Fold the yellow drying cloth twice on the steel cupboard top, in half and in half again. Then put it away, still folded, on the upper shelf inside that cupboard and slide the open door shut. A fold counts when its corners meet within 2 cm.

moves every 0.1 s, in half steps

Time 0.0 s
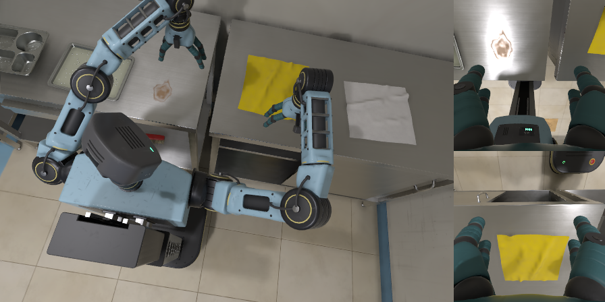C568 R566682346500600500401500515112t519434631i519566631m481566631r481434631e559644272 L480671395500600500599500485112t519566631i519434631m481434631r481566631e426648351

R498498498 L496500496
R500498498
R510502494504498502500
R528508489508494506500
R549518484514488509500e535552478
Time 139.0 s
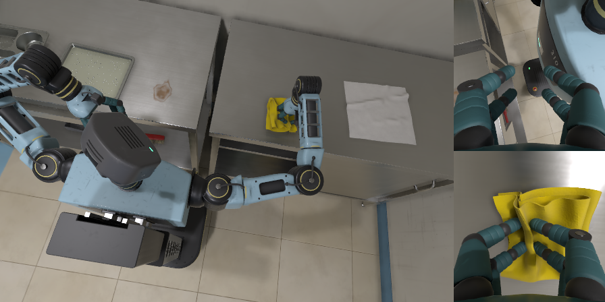C568 R583725374501600500400501506008t518484627i519508625m481511626r481490626e579689300 L438669331553582477459500409036t519526631i519474631m481474631r481526631e347668351

Rt500501502i500504504m500502503r500499503
Rt500499502i500505503m500502502r500498502
Ri500504503m500503502r500498502
Rt500499501i500504502r500498502
Rt500499501m500503502r500497502
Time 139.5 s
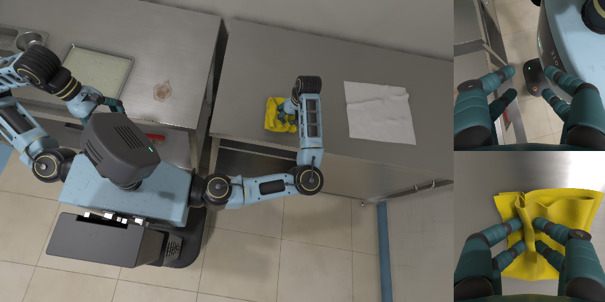C568 R583725374501600500400501506014t518483630i519513629m481514629r481488629e579689300 L438669331553582477459500409036t519526631i519474631m481474631r481526631e347668351

Ri500503501
R500502498
Rt500499501i500502501
Ri500502501m500501501r500497501
R500502498500500504500
R500504498500500508500
hold
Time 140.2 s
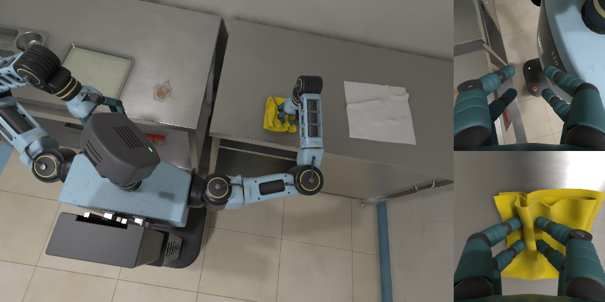C568 R582725374498600500400498506016t518483630i519515630m481516631r481486630e579689300 L438669331553582477459500409036t519526631i519474631m481474631r481526631e347668351

hold
hold
hold
Ri500508501m500507500
Ri500511503m500510502
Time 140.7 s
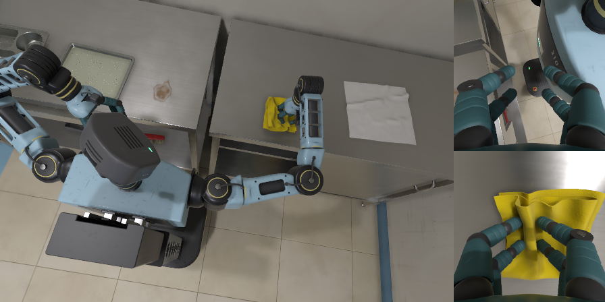C568 R582725374497600500400497506019t518483630i519519631m481519631r481486630e579689300 L438669331553582477459500409036t519526631i519474631m481474631r481526631e347668351

Ri500511502m500510502
Ri500510501m500510501
Ri500509500m500509500
Ri500509500m500508500
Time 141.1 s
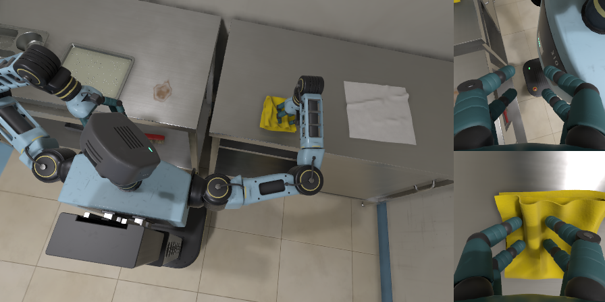C568 R582725374497600500400497506030t518483630i519529632m481529632r481487630e579689300 L438669331553582477459500409036t519526631i519474631m481474631r481526631e347668351

Ri500509500m500509500
Ri500509500m500509500
Ri500509499m500509499
Ri500508499m500508499
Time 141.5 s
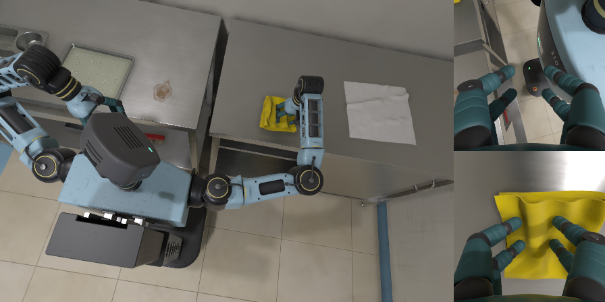C568 R582725374497600500400497506040t518483630i519539632m481538632r481486630e579689300 L438669331553582477459500409036t519526631i519474631m481474631r481526631e347668351

hold
hold
hold
Ri500508500m500509500
hold
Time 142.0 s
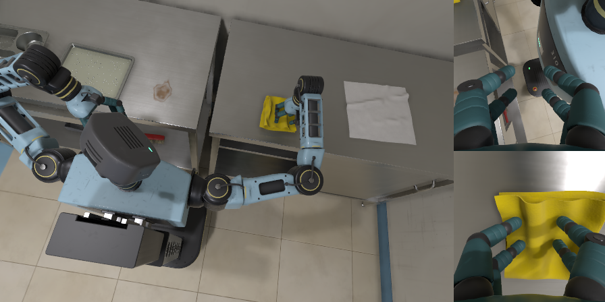C568 R582725374497600500400497506045t518483630i519544631m481543631r481486630e579689300 L438669331553582477459500409036t519526631i519474631m481474631r481526631e347668351

Ri500507500m500508500
hold
Ri500502500
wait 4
R502504490500500500500
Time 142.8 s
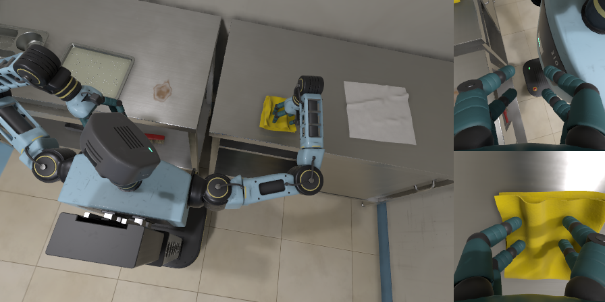C568 R582725374497600500400497506052t518483630i519551631m481551632r481486630e579689300 L438669331553582477459500409036t519526631i519474631m481474631r481526631e347668351

R503504480500500498500
R506504468
R508504458500500498500
R510502451
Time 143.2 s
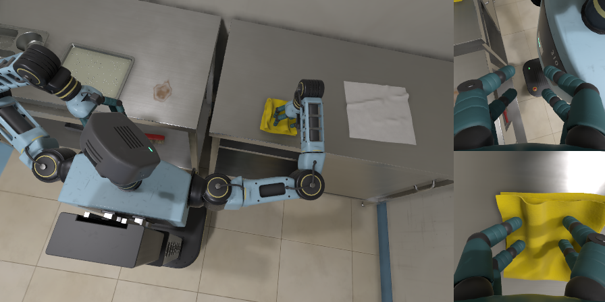C568 R583725370499600500400499506052t518483630i519551631m481551632r481486630e579689296 L437669331553582477459500409036t519526631i519474631m481474631r481526631e347668351

R512502449
R510502451
R508502458r500499501
R507502470
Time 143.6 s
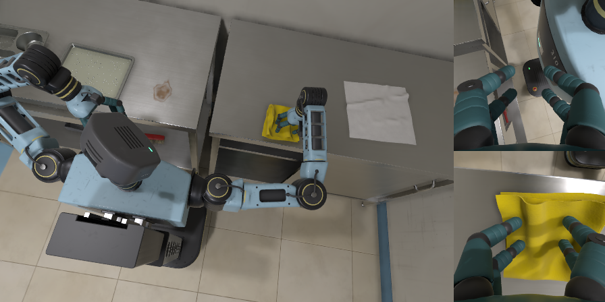C568 R585725363499600500400499506052t518483630i519551631m481551632r481486630e580688289 L438669331553582477459500409036t519526631i519474631m481474631r481526631e347668351

hold
hold
R500504496
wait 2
R504502490
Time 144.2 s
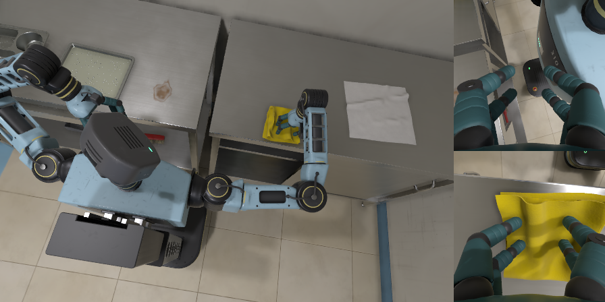C568 R585725362499600500400499506052t518483630i519551631m481551632r481487630e580688288 L438669331553582477459500409036t519526631i519474631m481474631r481526631e347668351

R509502484
R515502473
R520502465498500500500
R524504461
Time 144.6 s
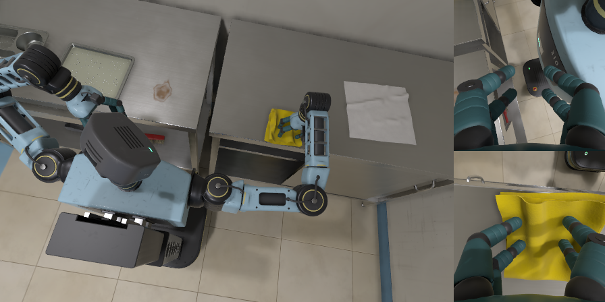C568 R587725358499600500400499506052t518483630i519551631m481551632r481487630e579688285 L438669331553582477459500409036t519526631i519474631m481474631r481526631e347668351

R524504459
R526502457496500500500
R526502457
R522502461
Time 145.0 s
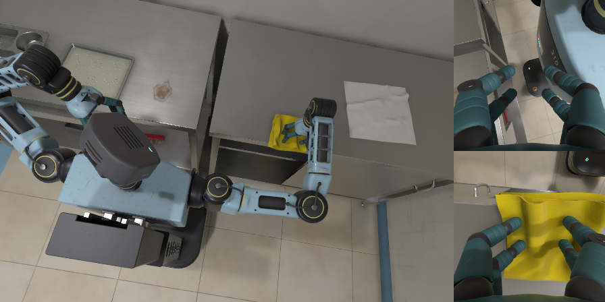C568 R591725352499600498400499506052t518483630i519551631m481551632r481487630e579687280 L438669331553582477459500409036t519526631i519474631m481474631r481526631e347668351

R518502467
R513502477
R507500486
R504488494
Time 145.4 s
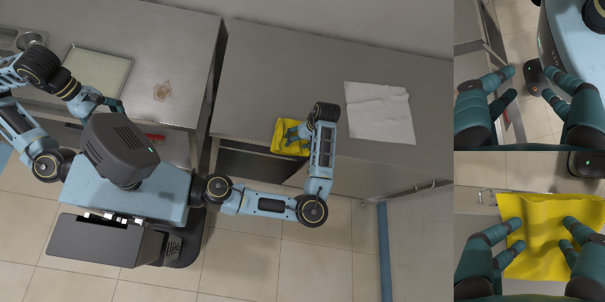C568 R593725349499600498400499506052t518483631i519551631m481551632r481487630e578687277 L438669331553582477459500409036t519526631i519474631m481474631r481526631e347668351

R500472498
R498452502506496500500
R492438508514490497500
R489436515522484495500
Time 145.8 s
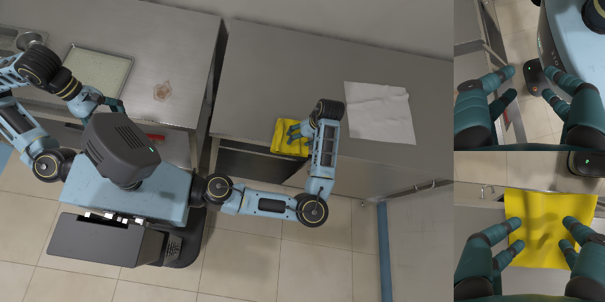C568 R593718350499600502400499503053t518482631i519551631m481551632r481486631e579686277 L438669331553582477459500409036t519526631i519474631m481474631r481526631e347668351

R487442521528482493500
R491460518524486495500
hold
hold
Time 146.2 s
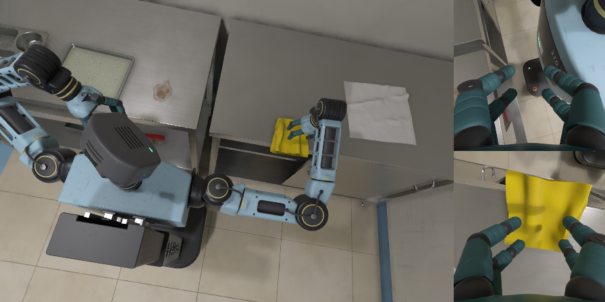C568 R592712353501599513400502496053t518482631i519551631m481551632r481486631e578686276 L438669331553582477459500409036t519526631i519474631m481474631r481526631e347668351

R498496500502498500500
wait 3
R498498500
R494496504502494498500
R488494511504486498500
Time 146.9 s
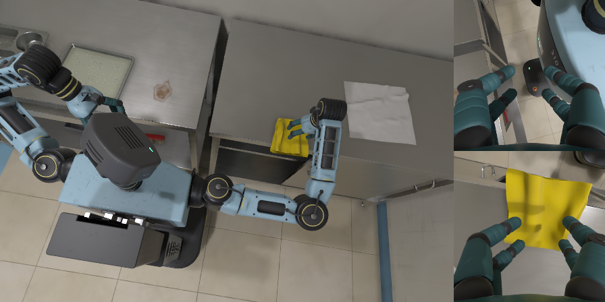C568 R592712353501599514400502495053t518482631i519551631m481551632r481486631e578686276 L438669331553582477459500409036t519526631i519474631m481474631r481526631e347668351

R483492519506474496500
R473488529508464496500
R466486540510452496500e503492520 Le502500500
R456486550512440493500e503492526
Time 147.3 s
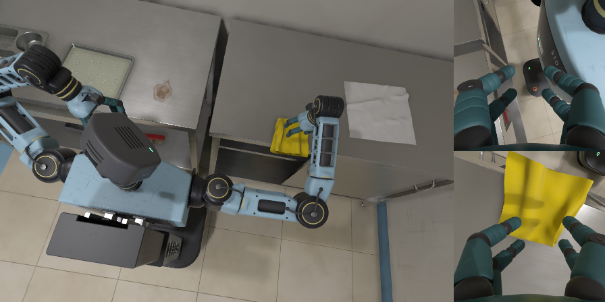C568 R589710357501598517403505478053t518482631i519551631m481551632r481486631e579686278 L438669331553582477459500409036t519526631i519474631m481474631r481526631e347668351

R447488557516428493500e501496528
R435488563520420493500e503504532
R427488565524412493500
R417490568528404495500
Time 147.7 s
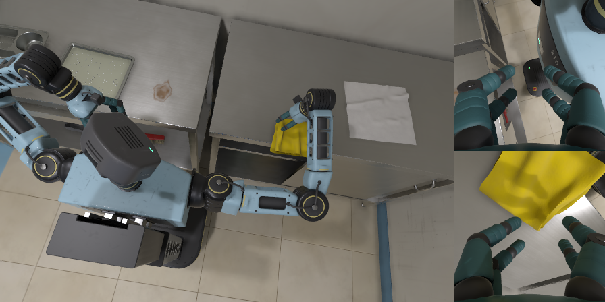C568 R580709367496597525419512442053t518482631i519551631m481551632r481486631e579686283 L438669331553582477459500409036t519526631i519474631m481474631r481526631e347668351

R411492566532398495500e503512530
R409492562538396494500e503512522
R411492556546396496500e502508510
R416492548552398496500e502502496
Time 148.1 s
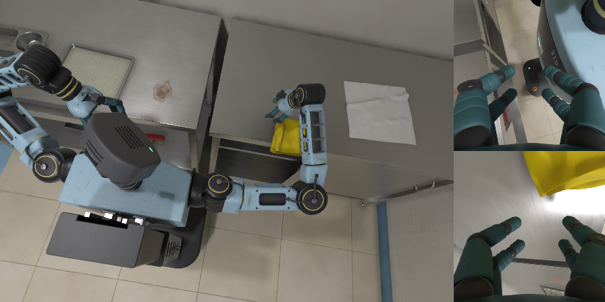C568 R566708378482591536462527412053t518482631i519551631m481551632r481486631e580687287 L438669331553582477459500409036t519526631i519474631m481474631r481526631e347668351

R426490540558402495500e499494480
R439486529564408493500e496588508 Le500498500
R459484518568418491500e492610504
R478486505574428493500e488632493
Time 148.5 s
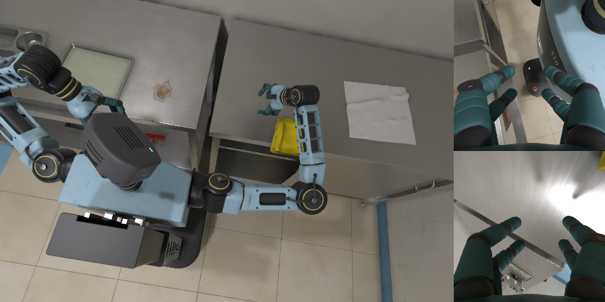C568 R554705384465582546507551415053t518482631i519551631m481551632r481486631e580689288 L438669331553582477459500409036t519526631i519474631m481474631r481526631e347668351

R510496490582442504500e478650459
R549506468585466520500e466654419
R587518444578492532500e451648388
R615528425564518535500e440620369
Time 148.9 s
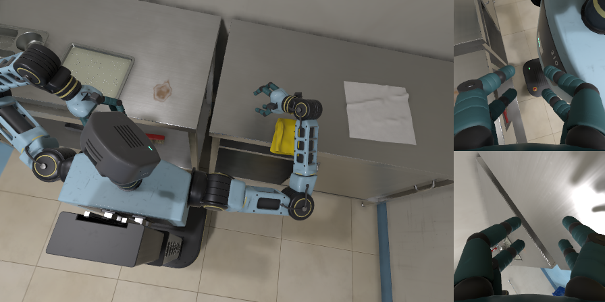C568 R554705384446557563520580444053t518482631i519551631m481551632r481486631e576710282 L438669331553582476459500409036t519526631i519474631m481474631r481526631e347668351

R624530412548536532500e434580369
R631530400537544522500e430552367
R637524383529550513500e426526367
R638518369522554503500e426504371
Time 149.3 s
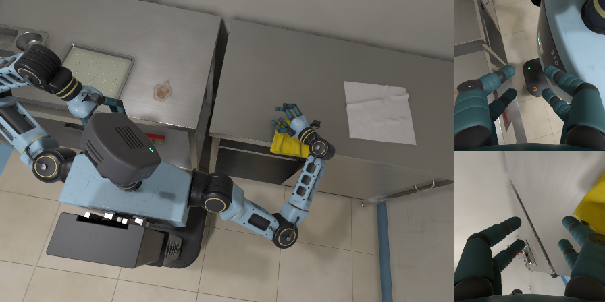C568 R574709370455532583498593463053t518482631i519551631m481551632r481486631e565722262 L438669331553582476459500409036t519526631i519474631m481474631r481526631e347668351

R630508362516554495500e426486379
R618498360511552487500e429472391
R602488365507546484500e433464405
R586482376503542482500e440460421
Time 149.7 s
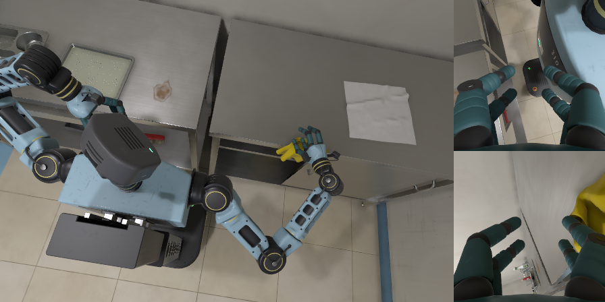C568 R594710349482526595493596472052t518482631i519551632m481551632r481486631e554719244 L438669331553582477459500409036t519526631i519474631m481474631r481526631e347668351

R567478393499534482500e449460436
R552476413499528484500e458466452
R535478436499520486500e468472465
R522484459
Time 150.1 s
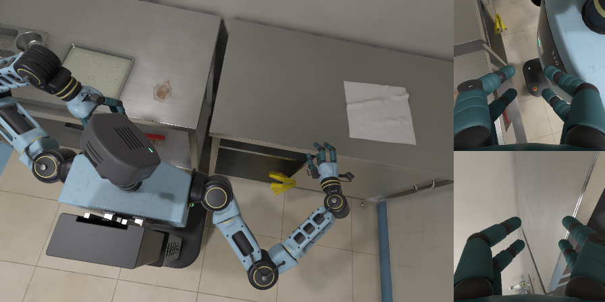C568 R604707334500527596498596473052t518482631i519551631m481551632r481486631e547713235 L438669331553582477459500409036t519526631i519474631m481474631r481526631e347668351

hold
R504496492500504498500
hold
hold
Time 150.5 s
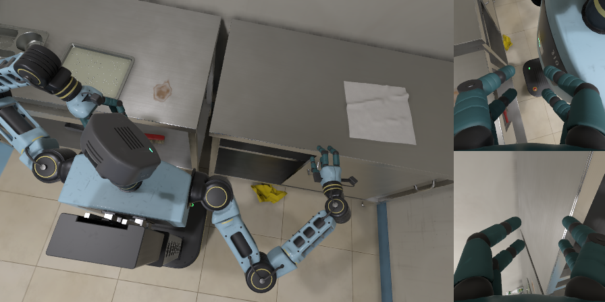C568 R606706331504527596499596473052t518482631i519551631m481551632r481486631e545712234 L438669331553582477459500409036t519526631i519474631m481474631r481526631e347668351

R498500498500500500500
hold
hold
R498498500
R498500500t500491501i500482500m500482500r500489501
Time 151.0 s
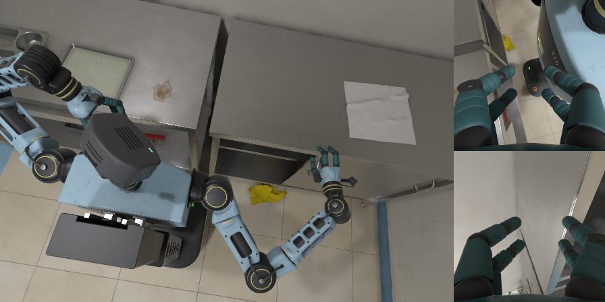C568 R606706331504527596499596473052t518482631i519551631m481551632r481486631e545712234 L438669331553582477459500409036t519526631i519474631m481474631r481526631e347668351

R496518494506500500500t500481500i500486499m500486499r500477500e486532507
R491546484512500499500i500489499m500489499r500479500e469572517
R487570477520500499500e449608532
R485586473522498499500m500499500e438624547
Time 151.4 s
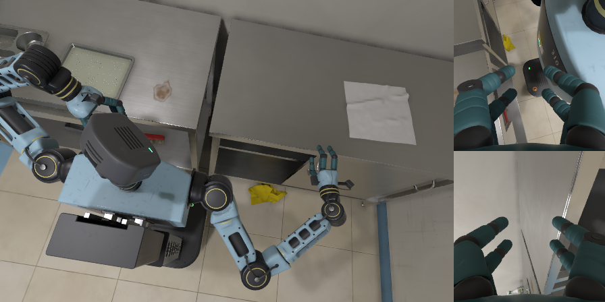C568 R605711329504523597499597477057t518464631i519537631m481538631r481465631e542720236 L438669331553582477459500409036t519526631i519474631m481474631r481526631e347668351

R475592481522498499500e432612549
R468592492520498501500
R460584502516498501500
R458570506514500499500
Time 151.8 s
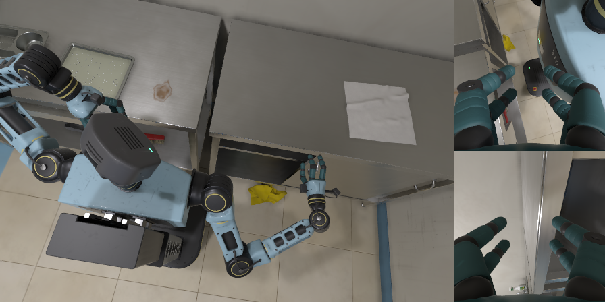C568 R601725327504511599499599489058t518463631i519537631m481537631r481463631e531736242 L438669331553582477459500409036t519526631i519474631m481474631r481526631e347668351

R468548505
R480526505
hold
R496504500
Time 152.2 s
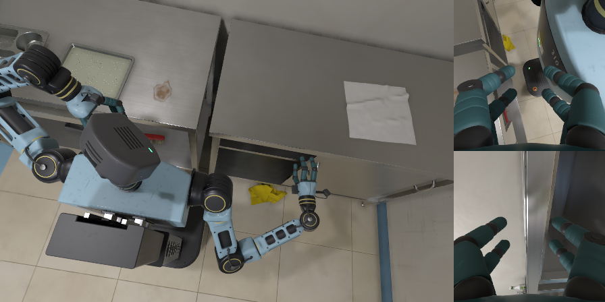C568 R597731328504507600500600493058t518463631i519537631m481537631r481463631e525740244 L438669331553582477459500409036t519526631i519474631m481474631r481526631e347668351

hold
hold
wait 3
R500500498 L498502498
R500506498e502508500 L498508498e500508500
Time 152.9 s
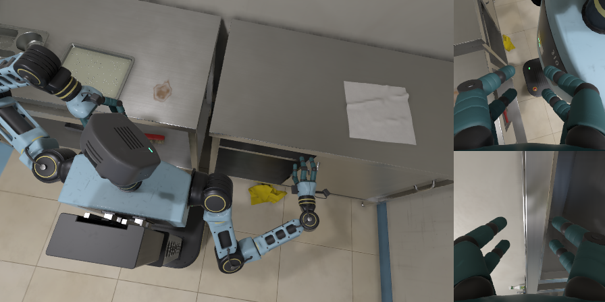C568 R597731328504507600500600493058t518463631i519537631m481537631r481463631e525740244 L438669331553582477459500409036t519526631i519474631m481474631r481526631e347668351

R500514498e502516500 L498516500e500516500
R498524500e502526500 L500524500e502526502
R498532500e502534500 L500532500e502534502
R498542500e500542500 L500542498e500542500
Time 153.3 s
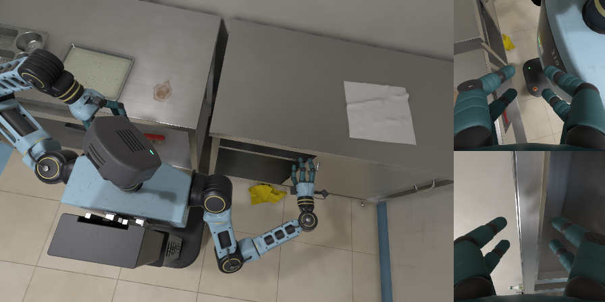C568 R597735328504507600500600493058t518463631i519537631m481537631r481463631e525743244 L438673331553582477459500409036t519526631i519474631m481474631r481526631e347671351

R500550500e500550502 L498550498e500550500
R500558500e500556502 L498558498e498556498
R500566498e500560502 L498566500e496562498
R498568498e498562502 L498568500e496564498
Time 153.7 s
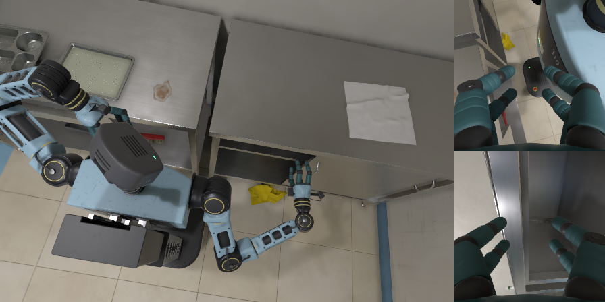C568 R597744328504507600500600493058t518463631i519537631m481537631r481463631e525751245 L438683331553582477459500409036t519526631i519474631m481474631r481526631e346680351

R498566498e498562502 L498566500e498564500
R498560500e500560502 L498560498e500560500
R500560500e502558500 L500560498e500560500
R500558500e502558500 L500560498e500558500
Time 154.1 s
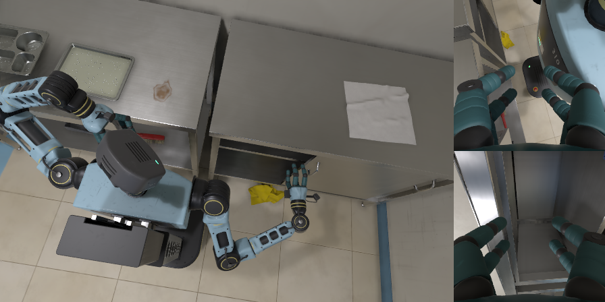C568 R597754328504507600500600493058t518463631i519537631m481537631r481463631e525761245 L438692331553582477459500409036t519526631i519474631m481474631r481526631e346689351

R500556500e502558500 L500558500e500558500
R498556500e500558500 L498556500e500558500
R498556500e500558500 L498558500e500558500
R498556498e500558500 L498556498e500558500
